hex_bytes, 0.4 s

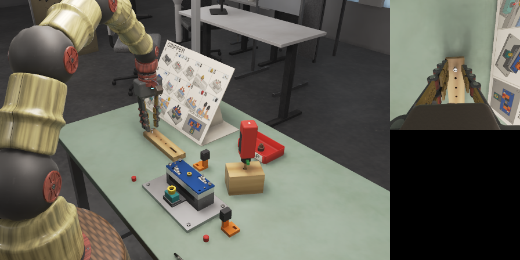R -166 678 1194, 0 100 -1, 81 0 59, 30. Camera 735, 0 51 86, 100 0 0

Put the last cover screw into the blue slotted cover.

80280385C800800800C5C
